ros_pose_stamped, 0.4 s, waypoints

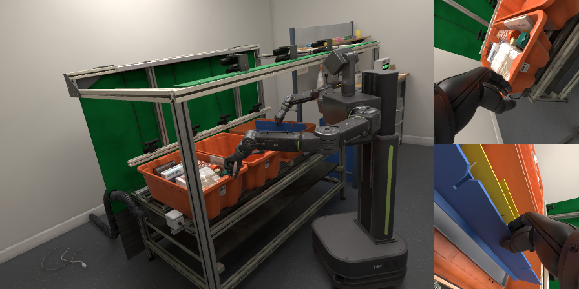R 237 -703 135, 20 -33 -92, 77 64 -6, 0, tips 13 34 104, 21 45 105, 5 46 105, -8 33 51, -18 33 46. L 701 230 207, 28 17 -94, -51 86 0, 18, tips 13 -24 105, 20 -55 106, 5 -55 105, -8 -34 55, -18 -33 50. Base. Camera 771 1382 745, -2 -95 -32, -99 6 -14
right_pose: {position: {x: 0.2369, y: -0.7026, z: 0.1353}, orientation: {x: 0.411, y: 0.889, z: -0.112, w: 0.166}}
right_gripper: {position: 0.0000}
right_thumb: {thumb_x: 0.0127, thumb_y: 0.0339, thumb_z: 0.1045}
right_index: {index_x: 0.0207, index_y: 0.0453, index_z: 0.1054}
right_middle: {middle_x: 0.0054, middle_y: 0.0459, middle_z: 0.1049}
right_ring: {ring_x: -0.0082, ring_y: 0.0334, ring_z: 0.0511}
right_little: {little_x: -0.0178, little_y: 0.0330, little_z: 0.0460}
left_pose: {position: {x: 0.7006, y: 0.2299, z: 0.2065}, orientation: {x: -0.259, y: 0.952, z: 0.044, w: 0.160}}
left_gripper: {position: 0.0177}
left_thumb: {thumb_x: 0.0130, thumb_y: -0.0244, thumb_z: 0.1047}
left_index: {index_x: 0.0196, index_y: -0.0549, index_z: 0.1057}
left_middle: {middle_x: 0.0052, middle_y: -0.0545, middle_z: 0.1054}
left_ring: {ring_x: -0.0083, ring_y: -0.0338, ring_z: 0.0554}
left_little: {little_x: -0.0178, little_y: -0.0326, little_z: 0.0499}
base: {forward: 0.0000, left: 0.0000, turn_left: 0.000}

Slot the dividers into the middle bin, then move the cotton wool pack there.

right_pose: {position: {x: 0.2723, y: -0.6722, z: 0.2215}, orientation: {x: 0.418, y: 0.887, z: -0.080, w: 0.182}}
right_gripper: {position: 0.0001}
right_thumb: {thumb_x: 0.0145, thumb_y: 0.0492, thumb_z: 0.0985}
right_index: {index_x: 0.0184, index_y: 0.0373, index_z: 0.1023}
right_middle: {middle_x: 0.0046, middle_y: 0.0392, middle_z: 0.1014}
right_ring: {ring_x: -0.0082, ring_y: 0.0340, ring_z: 0.0486}
right_little: {little_x: -0.0177, little_y: 0.0340, little_z: 0.0443}
left_pose: {position: {x: 0.7006, y: 0.2298, z: 0.2065}, orientation: {x: -0.259, y: 0.952, z: 0.044, w: 0.160}}
left_gripper: {position: 0.0176}
left_thumb: {thumb_x: 0.0131, thumb_y: -0.0242, thumb_z: 0.1047}
left_index: {index_x: 0.0196, index_y: -0.0550, index_z: 0.1057}
left_middle: {middle_x: 0.0052, middle_y: -0.0547, middle_z: 0.1055}
left_ring: {ring_x: -0.0083, ring_y: -0.0331, ring_z: 0.0553}
left_little: {little_x: -0.0175, little_y: -0.0326, little_z: 0.0505}
base: {forward: 0.0002, left: -0.0002, turn_left: 0.000}
